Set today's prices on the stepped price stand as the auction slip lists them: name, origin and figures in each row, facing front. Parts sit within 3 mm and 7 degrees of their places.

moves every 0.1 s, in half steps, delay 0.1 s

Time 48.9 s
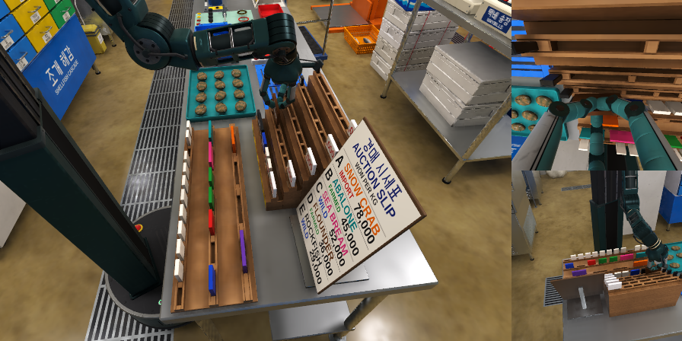C548 R516613420494599509460506409003t500494651i506503649m486508652e447557398

R498524494t500515491m524487484
R500508490499500498500
R500506493496500498500
R497510502490500497500
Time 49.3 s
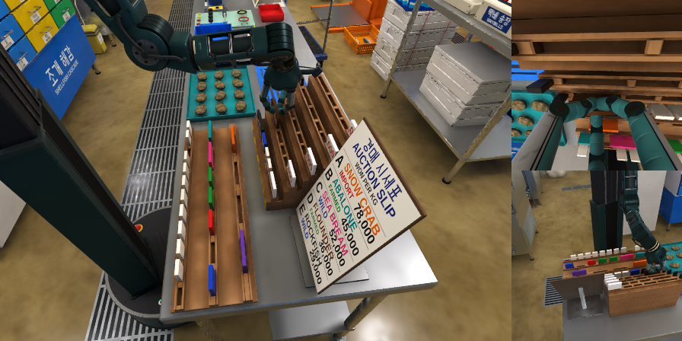C548 R516617419494600508459505409003t500494651i506503650m486508652e446558398

R496512508486500498500
R499512508486500498500
R499508506490500500500
hold
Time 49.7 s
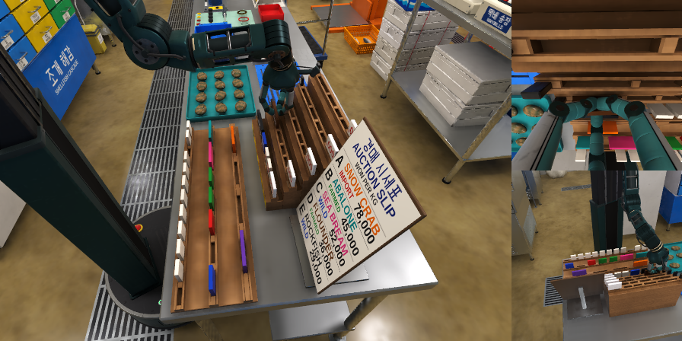C548 R515619420495600499459497409003t500494651i506503649m486508652e445558400

Rt500516490m524487484
Rm524487484
Rt500512493i487492491m519490489
Rt500504498i495497497m507496497
Rt500499500i501500500m499500500
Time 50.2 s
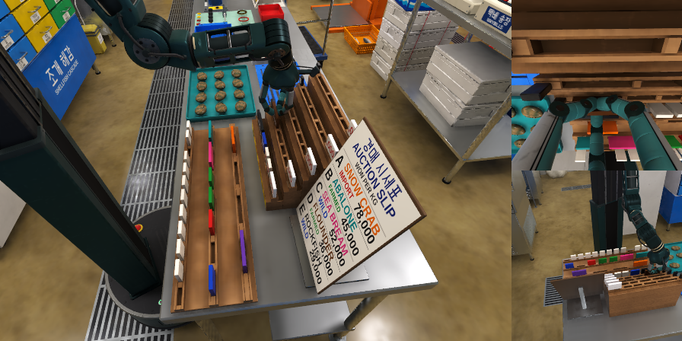C548 R515619420495600499459497409003t500494651i506503650m486508652e445558400

Rt500499500i501501500
Rt500498500i502501500m499501500
Rt500498500i502501500m499501500
Rt500493500i505503501m496502500
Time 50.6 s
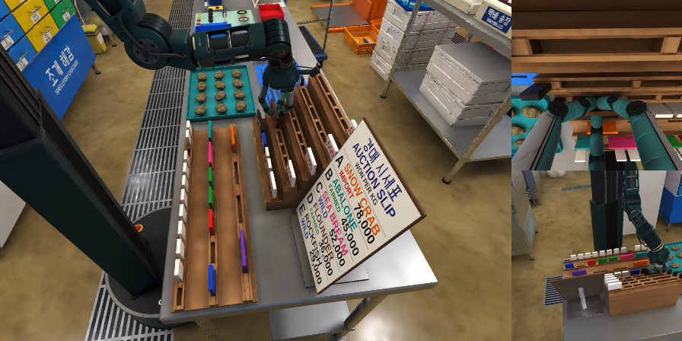C548 R515619420495600499459497409008t500491652i508505650m484509653e445558400

Rt500489500i507504501m495503499
Rt500492501i506503502m497502500
Ri504502502m499500500
R500498500i502501501m502499500
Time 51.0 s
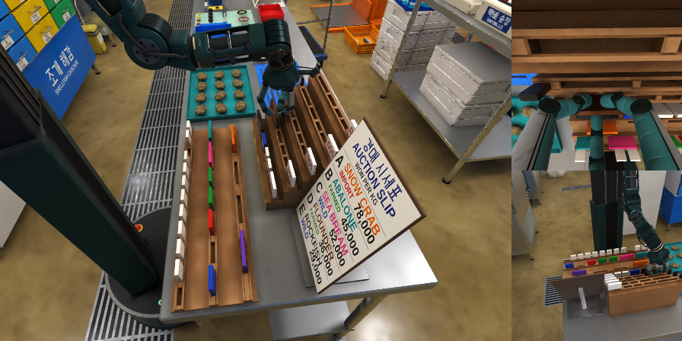C548 R515619420495600499459497409022t500482652i514508651m480512652e445558400

R498482501t500498501m504498501
R497464500i501501500m503498500
R494452495t500499500
R488452487t500497500i503502501m499501500
